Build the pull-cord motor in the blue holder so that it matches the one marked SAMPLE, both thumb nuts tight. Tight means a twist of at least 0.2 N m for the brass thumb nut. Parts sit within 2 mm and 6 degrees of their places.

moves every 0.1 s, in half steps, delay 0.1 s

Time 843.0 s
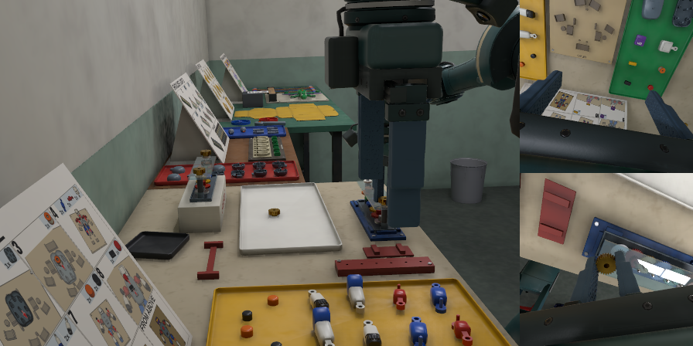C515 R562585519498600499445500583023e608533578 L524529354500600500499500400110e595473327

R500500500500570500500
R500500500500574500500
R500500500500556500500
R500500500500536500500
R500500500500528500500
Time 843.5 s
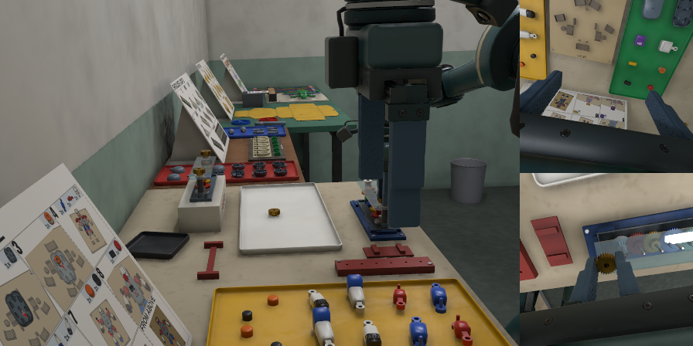C515 R563585519498600500496500600023e608534577 L524529354500600500499500400110e595473327

R500500500500526500500
R500500500500528500500
R500500500500528500500
R500500500500528500500
R500500500500528500500
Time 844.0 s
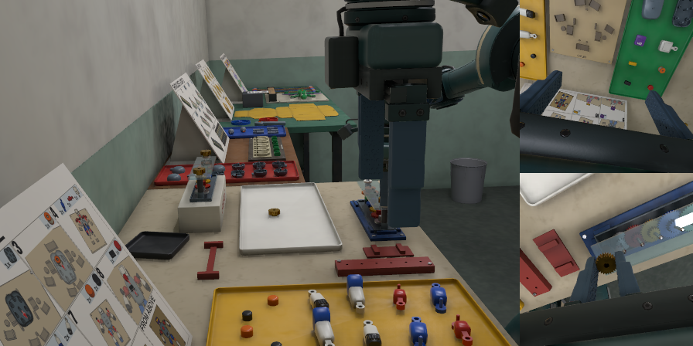C515 R563585519498600500520500598023e608535577 L524529354500600500499500400110e595473327

R500500500500534500500
R500500500500552500500
R500500500499570502500
R500500500499580502500
R502500501498582499500
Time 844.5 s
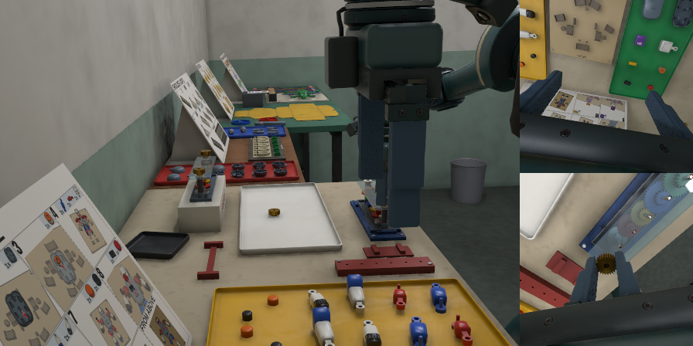C515 R563585518498600501563501578024e608536577 L524529354500600500499500400110e595473327

R502500501498580499500
R500500500500574500500
R500500500500554500500
R499500502500536500500
R499500502500528500500
